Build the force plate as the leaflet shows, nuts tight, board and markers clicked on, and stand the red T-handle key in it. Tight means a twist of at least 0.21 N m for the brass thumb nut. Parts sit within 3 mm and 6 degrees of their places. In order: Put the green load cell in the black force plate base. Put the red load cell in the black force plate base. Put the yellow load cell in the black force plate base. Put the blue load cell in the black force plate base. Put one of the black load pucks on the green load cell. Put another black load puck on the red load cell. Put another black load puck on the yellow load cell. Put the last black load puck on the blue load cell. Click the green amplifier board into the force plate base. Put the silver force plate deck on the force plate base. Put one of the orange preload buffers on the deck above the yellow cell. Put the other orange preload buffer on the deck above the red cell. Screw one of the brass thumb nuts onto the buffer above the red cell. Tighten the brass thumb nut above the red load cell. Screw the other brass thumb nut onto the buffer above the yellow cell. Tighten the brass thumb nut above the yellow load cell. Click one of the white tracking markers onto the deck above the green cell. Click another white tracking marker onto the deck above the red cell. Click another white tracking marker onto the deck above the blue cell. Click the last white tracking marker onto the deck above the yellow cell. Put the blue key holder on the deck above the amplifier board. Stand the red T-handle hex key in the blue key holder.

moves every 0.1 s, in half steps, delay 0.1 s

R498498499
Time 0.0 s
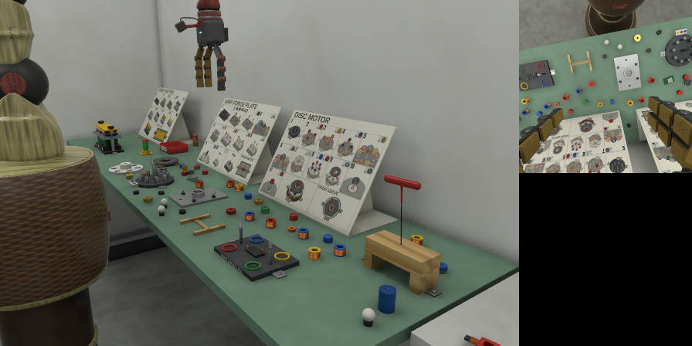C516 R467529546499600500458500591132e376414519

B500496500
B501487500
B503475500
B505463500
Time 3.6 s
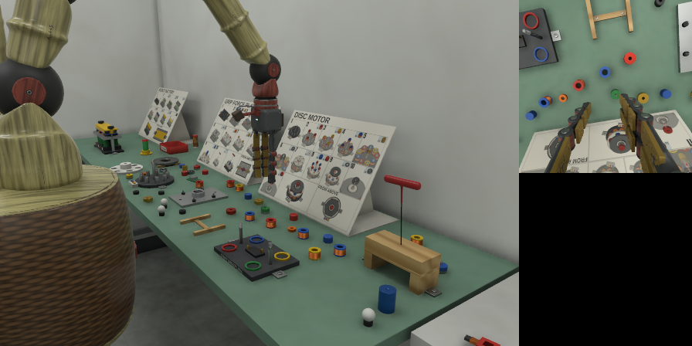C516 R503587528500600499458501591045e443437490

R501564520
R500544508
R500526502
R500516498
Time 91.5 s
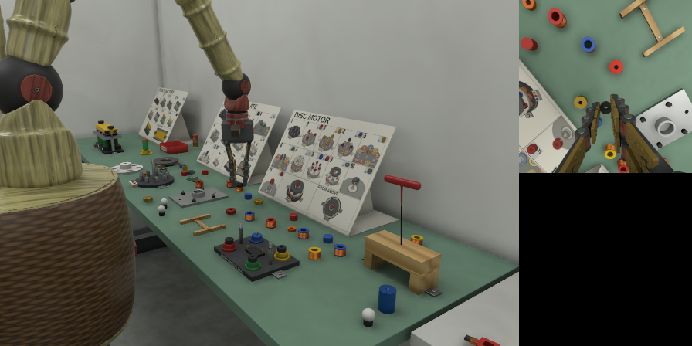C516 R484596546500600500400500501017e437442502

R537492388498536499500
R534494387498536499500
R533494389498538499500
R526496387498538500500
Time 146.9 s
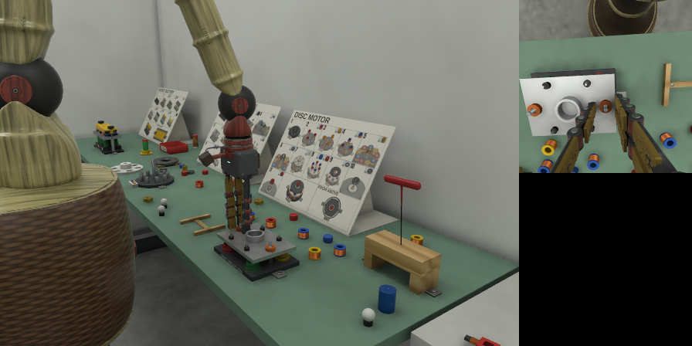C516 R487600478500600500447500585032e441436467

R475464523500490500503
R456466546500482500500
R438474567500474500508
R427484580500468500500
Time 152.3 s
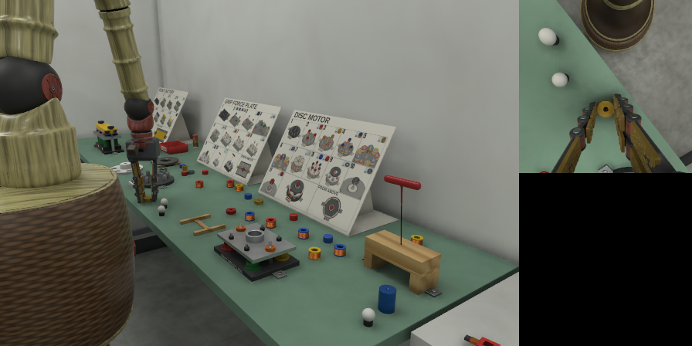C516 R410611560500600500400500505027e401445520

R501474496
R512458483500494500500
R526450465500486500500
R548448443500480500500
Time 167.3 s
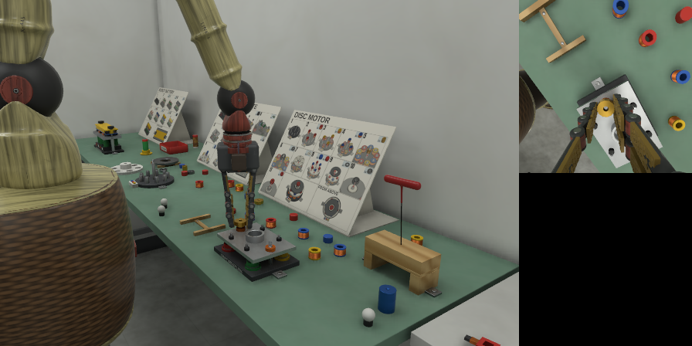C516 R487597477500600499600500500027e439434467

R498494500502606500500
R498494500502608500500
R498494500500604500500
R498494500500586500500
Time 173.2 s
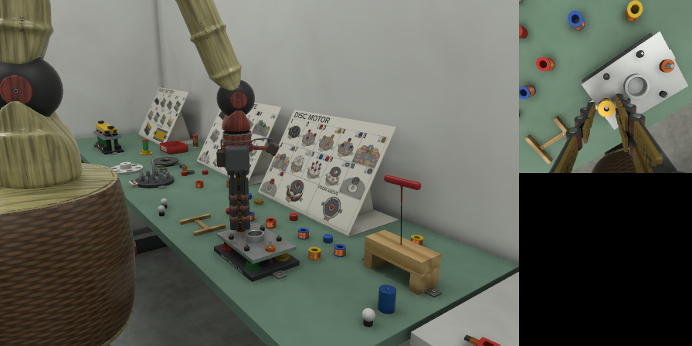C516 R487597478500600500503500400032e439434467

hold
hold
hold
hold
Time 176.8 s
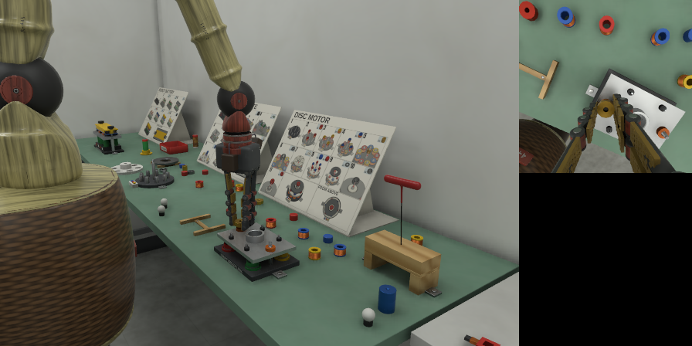C516 R487598478500600500584500445026e440435467

R496494499500586500500
R496494499500564500510
R496494499500536500500
hold
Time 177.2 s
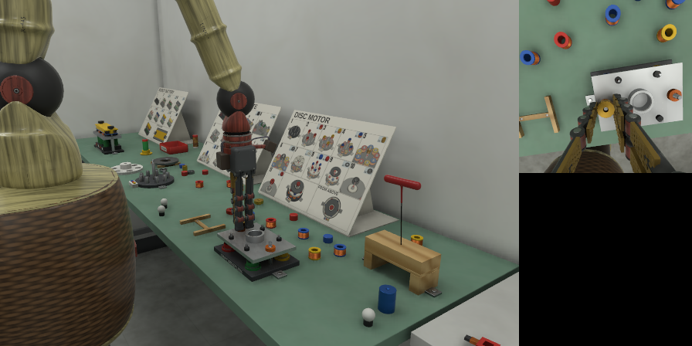C516 R487598478500600500541500409026e439435467

hold
hold
hold
R500498500
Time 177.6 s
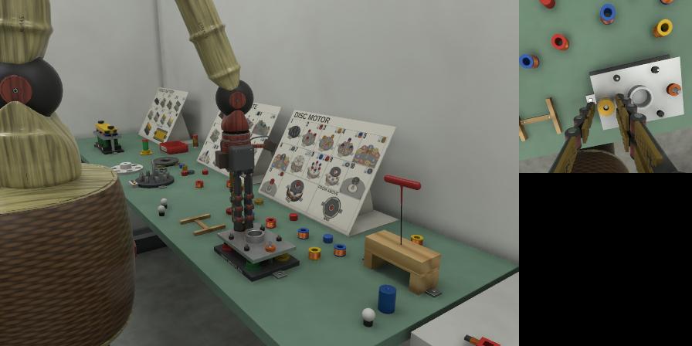C516 R486597478500600500539500408037e439434467

hold
hold
hold
R498498499500484500500
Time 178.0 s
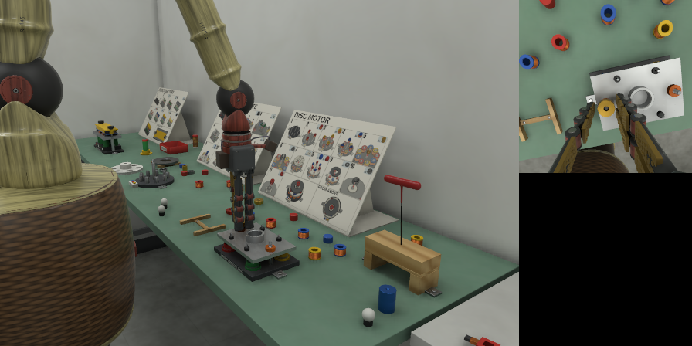C516 R486597478500600500540500408037e439434467

R500498498500464500500
R500498498500434500500
R500498498500408500500
R498498499500392500500
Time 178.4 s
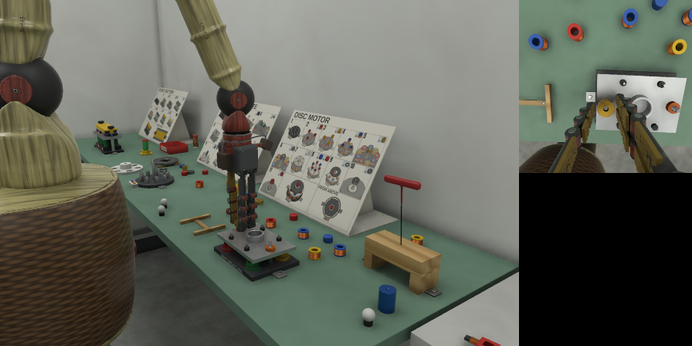C516 R487598478500600500568500427037e439435467

R498498499500390500500
R498496499500390500500
R498496499500390500500
R498496499500390500500
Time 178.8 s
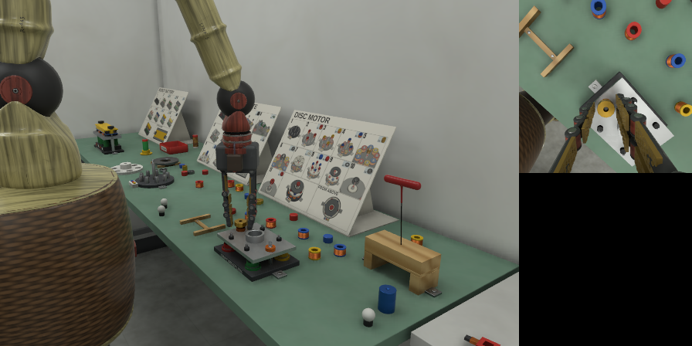C516 R487598478500600500600500497037e440435467

R498498499498390499500
R500498498500390498500
R498498500500390500500
R500496500500390500500
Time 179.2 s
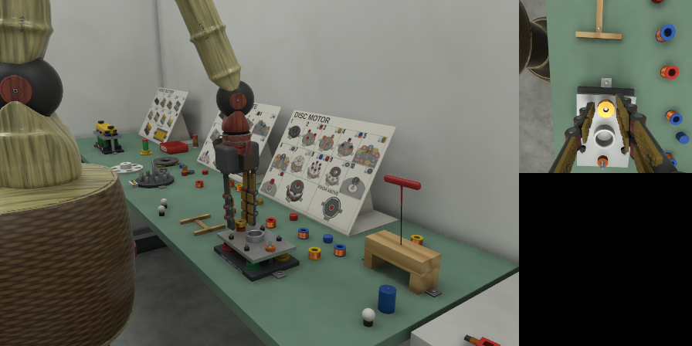C516 R486598478500600500572500569037e439435467

R500496498498390500500
R498496499498390500500
R498498499500390500500
R498498499500390500500
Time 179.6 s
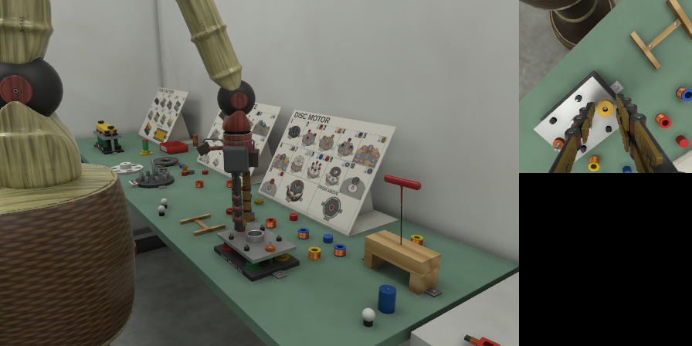C516 R487597478500600500501500600037e439435467

R498498499500390498500
R498498500500390498500
R498496499500392500500
R500496498500392500500
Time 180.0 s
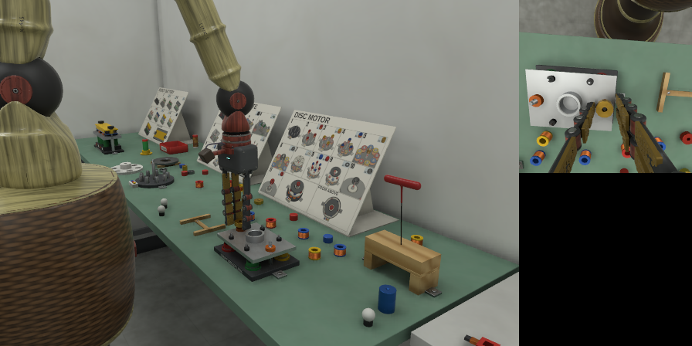C516 R486598478500600500429500571037e439435467

R500496498500390500500
R500498498500390498500
R500498500500390498500
R498498500498390499500
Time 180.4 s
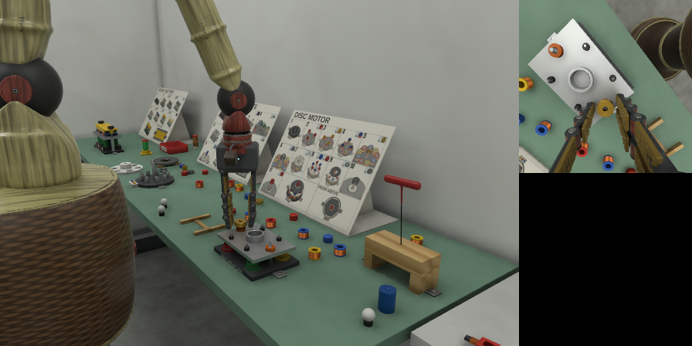C516 R487598477500600501400500499037e439435466

R498496500498390500500
R498496499500390500500
R500496498500390500500
R498498499500390498500
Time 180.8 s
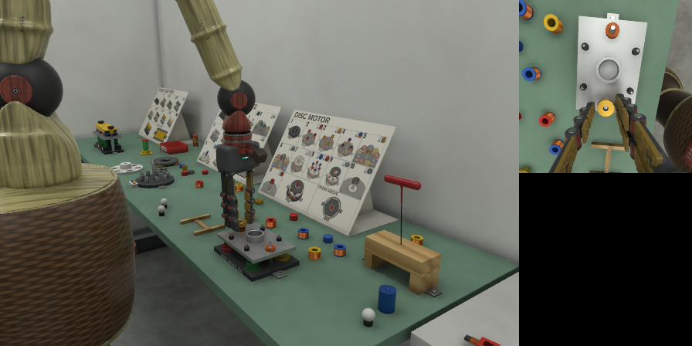C516 R487598478500600500431500428037e439435467

R498498499500394498500
R498498499500412500500
R500496498500436500500
R500496500500466500500
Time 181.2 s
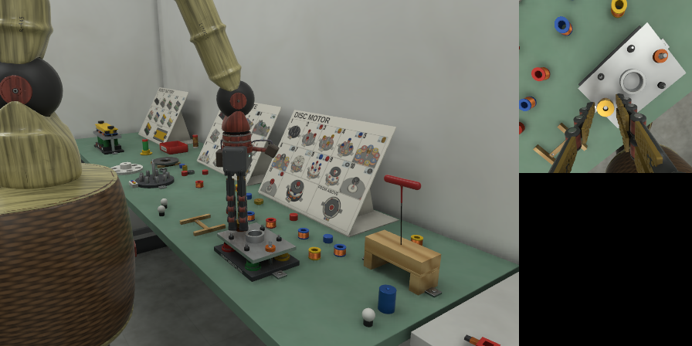C516 R487598478500600500492500400037e439435467

R498496499500488500500
hold
R498498499500500500463
hold
hold
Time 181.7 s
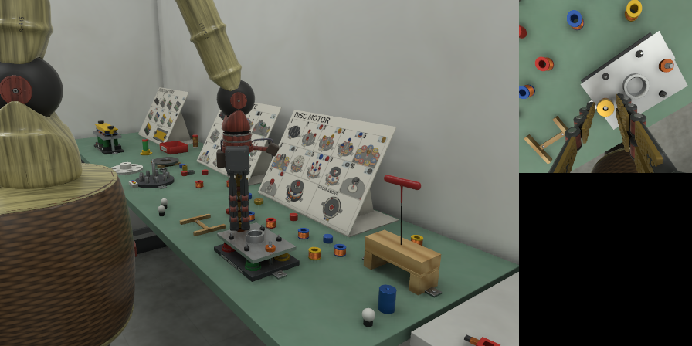C516 R486598477500600500503500400037e439435467

hold
hold
hold
hold
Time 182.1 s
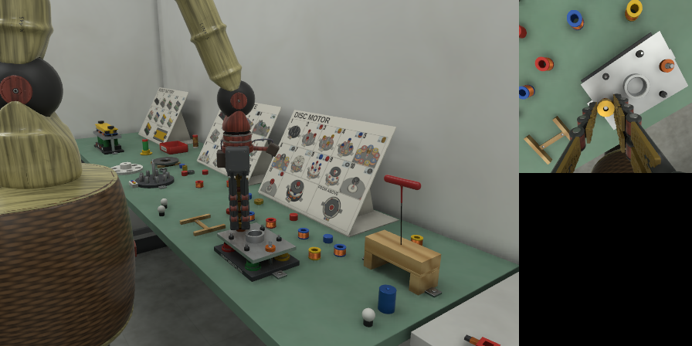C516 R487598478500600500503500400028e439435467

hold
hold
hold
R498496499500530500500
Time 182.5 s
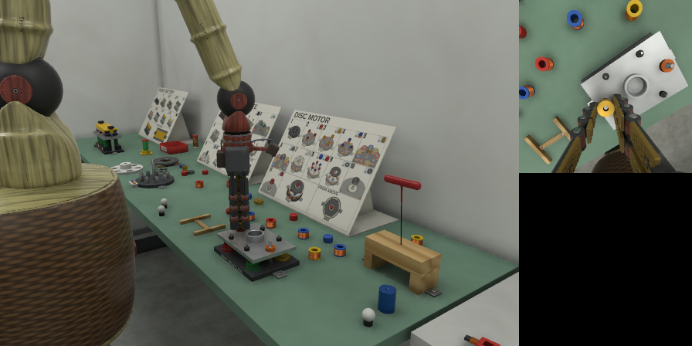C516 R487598478500600500503500400027e439435467

R498496499500560500500
R498496499500586500500
R498496499500598500500
R498496499502606500500
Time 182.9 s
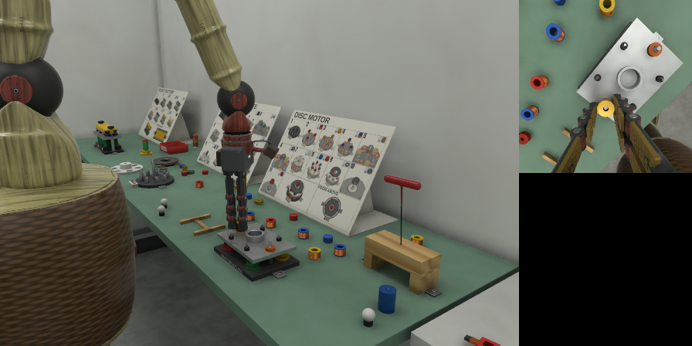C516 R487598478500600500466500406027e439435467

R498496499502608500500
R498496499502608500500
R498496499502608500500
R498496499502608500500
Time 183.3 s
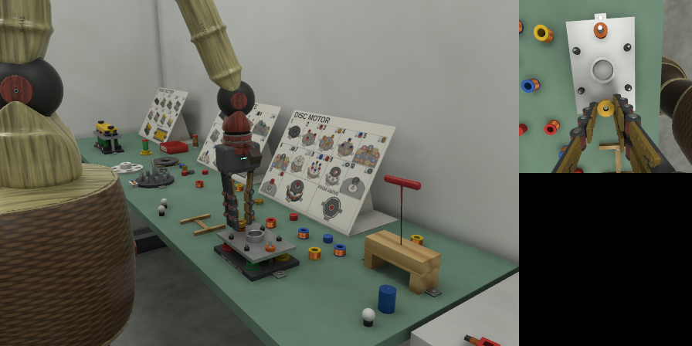C516 R487598478500600500410500456027e439435467

R496496499502608500500
R496496499502608500500
R496496499500608502500
R496496499500608502500
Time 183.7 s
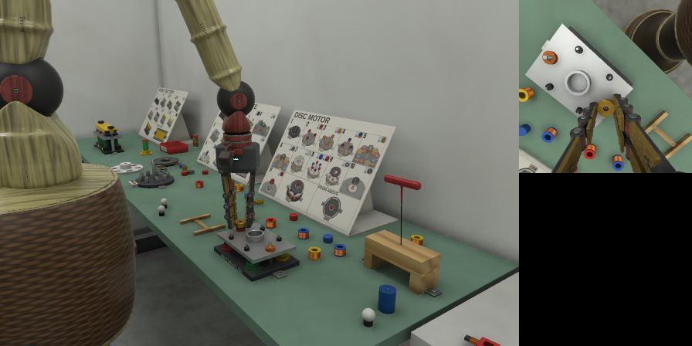C516 R487598478500600500405500532027e439435467

R496496499502606501500
R496496499502606500500
R496496501502608500500
R496496501502608501500
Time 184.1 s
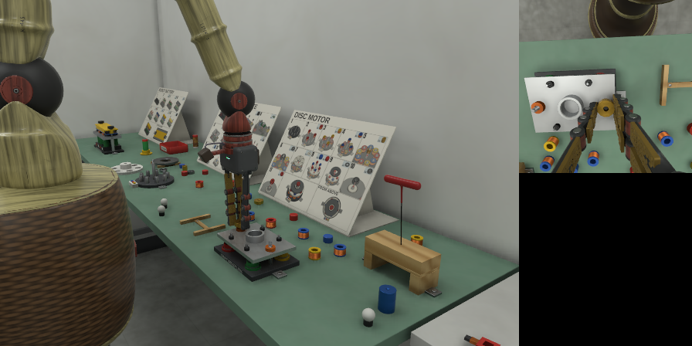C516 R487598477500600500454500589027e439435467

R496494501502608501500
R496494501502608501500
R496494501502608500500
R496494501502608500500
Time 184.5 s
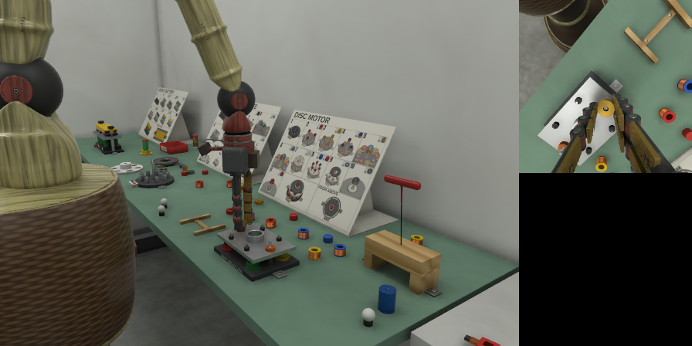C516 R487598477500600500530500595027e440435467

R496494501502608500500
R497494503502608500500
R499494502502606500500
R499494502502606500500
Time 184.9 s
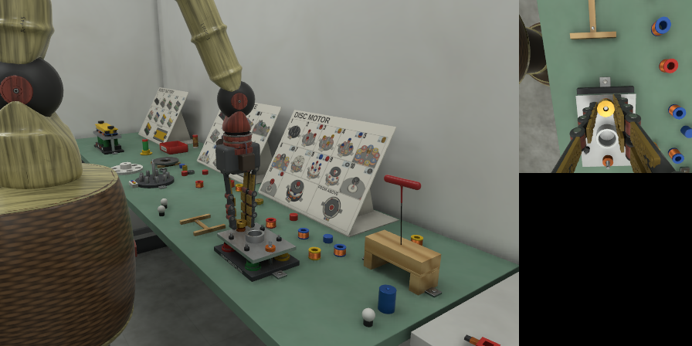C516 R487598477500600499588500547027e440435467

R499494502502608500500
R498494500502608500500
R498494500502608500500
R498494500502608500500
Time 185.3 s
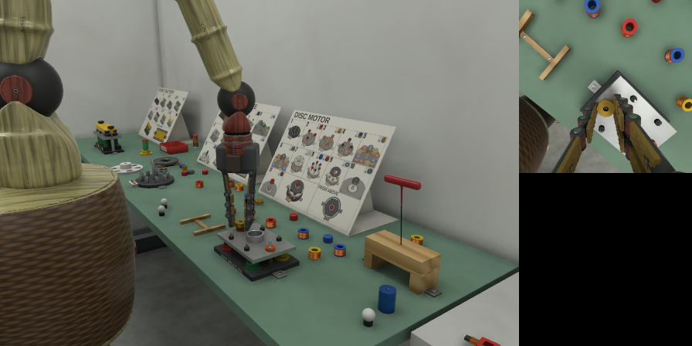C516 R486598477500600500596500472027e440435467

R498494500502604500500
R498494500502586500500
R500494500500564500510
R500494500500536500500
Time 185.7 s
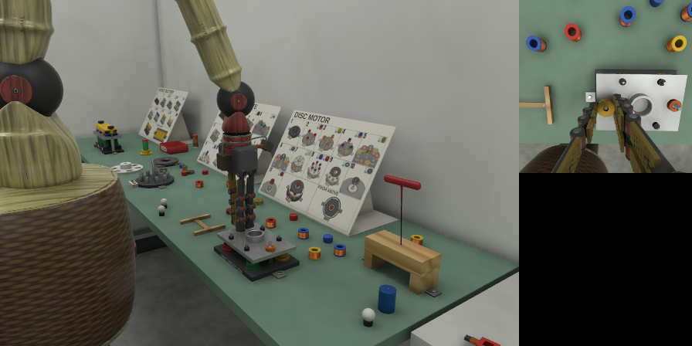C516 R486598477500600500554500416027e440435467

hold
hold
hold
R498494499
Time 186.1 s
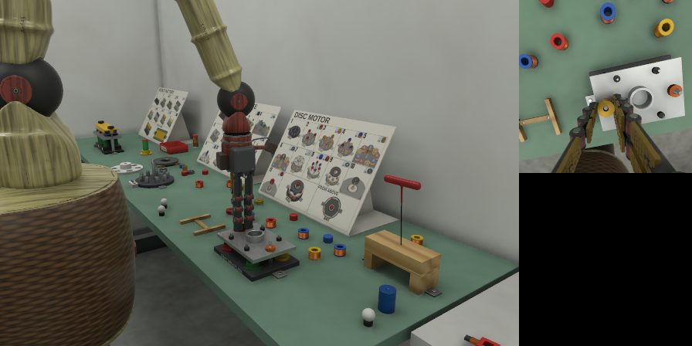C516 R487598478500600500540500408030e440435467

hold
hold
hold
R498500499500484500500
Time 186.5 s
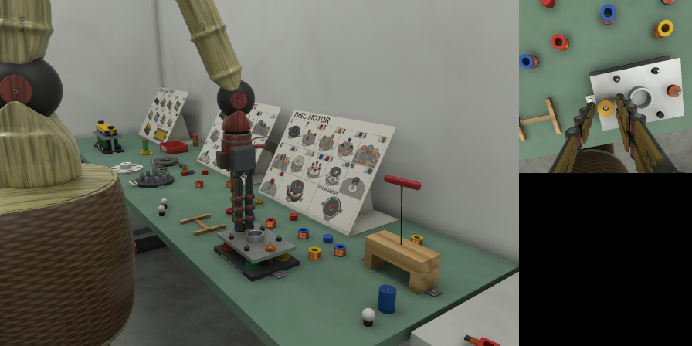C516 R487598478500600500540500408037e440435467

R498500499500464500500
R498500499500434500500
R498498500500408500500
R498498500500394500500
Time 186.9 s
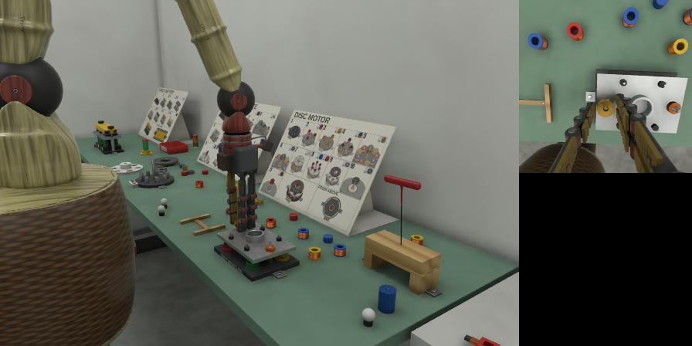C516 R486598477500600500568500427037e440435467

R498496499500390500500
R498496499500390500500
R498498499500390500500
R498498499500390500500
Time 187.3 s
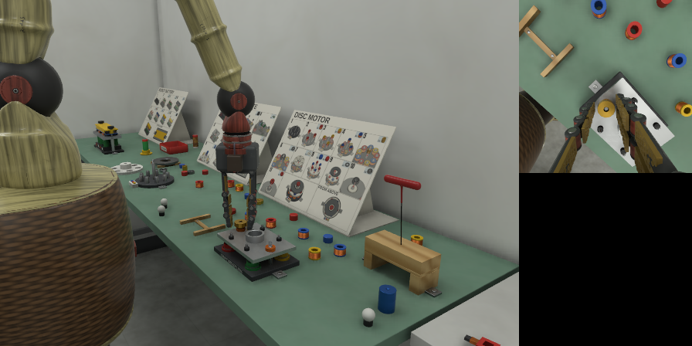C516 R486598478500600500600500497037e440435467

R500498498500390500500
R500496498500390498500
R498496499500390498500
R498496499500390500500
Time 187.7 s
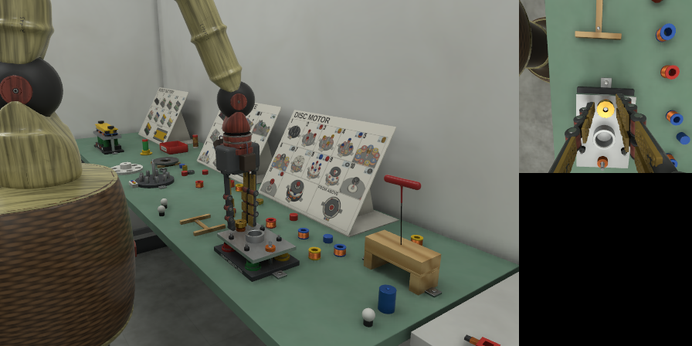C516 R486598478500600500572500569037e440435467

R500498500500390500500
R500498500500390500500
R498498499498390500500
R498496499498390499500
